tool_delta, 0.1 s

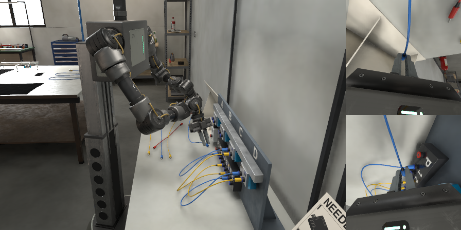R 169 619 1186, 31 90 -32, 89 -16 42, 12. L 174 602 1651, 44 83 34, -68 6 73, 11. Base. Camera 731, 0 37 93, 100 0 0

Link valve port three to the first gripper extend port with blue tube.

R481494499495503482488 L507463467509503509489 B500500500
